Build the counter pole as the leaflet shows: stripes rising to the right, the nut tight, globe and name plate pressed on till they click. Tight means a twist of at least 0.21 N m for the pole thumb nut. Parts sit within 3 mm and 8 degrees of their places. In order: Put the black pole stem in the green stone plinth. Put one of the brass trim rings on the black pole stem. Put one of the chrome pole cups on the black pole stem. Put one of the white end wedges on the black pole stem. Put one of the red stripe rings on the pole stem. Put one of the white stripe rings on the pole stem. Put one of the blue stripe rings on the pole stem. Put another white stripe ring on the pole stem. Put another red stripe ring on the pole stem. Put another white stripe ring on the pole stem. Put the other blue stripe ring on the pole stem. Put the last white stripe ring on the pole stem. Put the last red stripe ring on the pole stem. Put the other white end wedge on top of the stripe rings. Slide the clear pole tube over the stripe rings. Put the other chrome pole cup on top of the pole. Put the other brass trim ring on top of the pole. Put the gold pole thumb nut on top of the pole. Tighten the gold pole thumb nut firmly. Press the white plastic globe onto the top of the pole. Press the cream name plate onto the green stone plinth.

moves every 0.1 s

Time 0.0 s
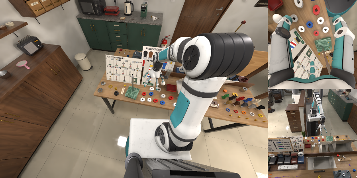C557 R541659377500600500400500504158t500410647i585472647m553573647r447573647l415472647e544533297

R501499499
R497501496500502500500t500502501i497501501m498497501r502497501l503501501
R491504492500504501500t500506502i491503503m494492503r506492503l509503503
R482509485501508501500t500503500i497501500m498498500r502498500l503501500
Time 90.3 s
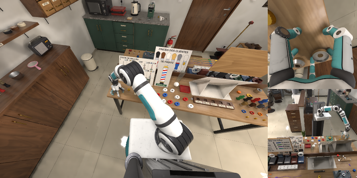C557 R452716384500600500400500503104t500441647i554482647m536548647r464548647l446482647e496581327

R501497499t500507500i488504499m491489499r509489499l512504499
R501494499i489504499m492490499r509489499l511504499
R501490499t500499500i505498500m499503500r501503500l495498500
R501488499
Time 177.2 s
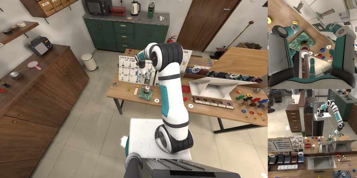C557 R527678407523597500592479466121t500432647i565479646m540555647r460556647l435479647e531556326

R527490515500481502500t500501500i499501500m500499500r501499500l501500500
R527491513500481502500t500502500i496501500m498496500r502497500l504501500
R528491510500481502500t500499500i501500500m501501500r500501500l499500500
R528493502500481501500m500501500
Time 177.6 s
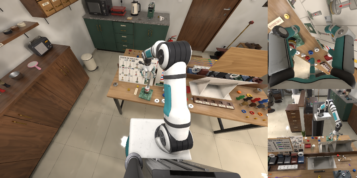C557 R538674413519598506598482493115t500434647i562480646m539553647r462553647l438480647e537554326

R528496494500481501500t500499500i501500500m500501500r500501500l499500500
R529497487499481501500t500501500
R530498484499481501500t500501500i499500500m500499500r500499500
R530499484499481502500
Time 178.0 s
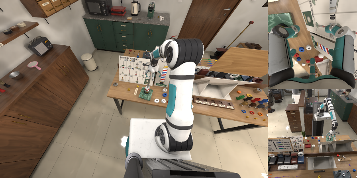C557 R550673409515598510596483521116t500434647i563480646m539554647r461554647l437480647e544549321

R529499484499481502500t500501500l501500500
R530500484499481501500
R530499485499481501500t500501500m499499500
R529500484498481501500t500503500i495502500m497496500r503496500l504501500
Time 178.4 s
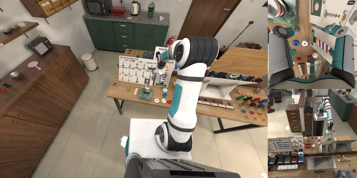C557 R562673403509599512587486548115t500434647i562480646m539553647r461553647l438480647e550546317

R529500484498480501500t500501500i499500500m499499500r501499500l501500500
R529500484499480501500t500502500i496501500m497497500r502497500l504501500
R529499484499481501500t500499500i501500500m500501500r500501500l500501500
R528501483499481501500t500501500i501500500l499500500
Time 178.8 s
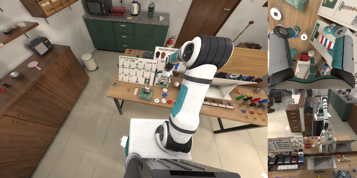C557 R574673396504599512569488571110t500436647i559481646m537550647r463551647l440480647e556544314

R526504481498481500500i501500500m501501500r500501500l499500500
R523507479498481500500
R520510478498481499500t500499500i499500500m500499500r500499500
R519512477498481499500t500501500i500500501m500499500
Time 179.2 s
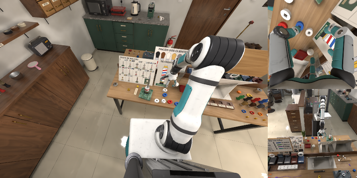C557 R584677388501599510547491588111t500437647i560481646m537551647r463552647l439480647e561543312

R518512476498481499500t500501500i500500501m499500500
R518512476499481499500t500501500i500499500m500501500
R518513476499481499500i499500500m499500500l501500500
R518513476498481499500t500503500i496501500m497496500r503496500l504501500
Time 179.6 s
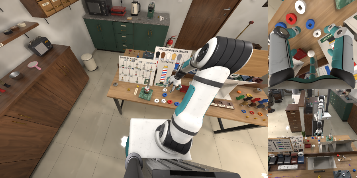C557 R591682378500600508520492598110t500437647i560480647m537551647r463551647l439480647e566544310

R518513476498481499500t500501500i500501500m500499500r501499500l501500500
R518512477498481499500t500502500i497501500m498497500r502497500l503501500
R518513477498481499500t500499500i501500500m501501500r499501500l499500500
R518513477498481499500
